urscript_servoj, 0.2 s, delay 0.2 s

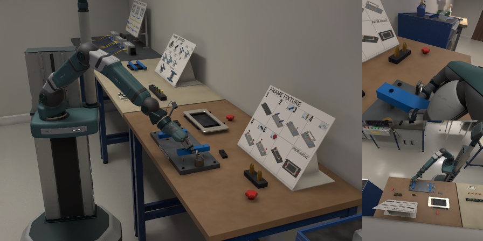R joints -49 42 83 4 46, 514 580 69, -11 54 -84, 97 25 4, 9, tips 15 30 124, 15 63 125, 7 45 63. Torso joints 549. Base. Camera 2001 292 807, -91 15 -38, 17 99 0
servoj([-0.8596, 0.7381, 1.4573, 0.0781, 0.7984])
rq_move(232)
set_thumb([0.015, 0.030, 0.124])
set_index([0.015, 0.063, 0.125])
set_middle([0.007, 0.045, 0.063])
set_torso([0.549])
set_base([0.000, 0.000, 0.0000])

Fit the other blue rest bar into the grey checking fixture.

servoj([-0.8572, 0.7757, 1.4626, 0.0340, 0.7985])
rq_move(255)
set_thumb([0.019, 0.055, 0.114])
set_index([0.021, 0.036, 0.113])
set_base([0.000, 0.000, 0.0004])
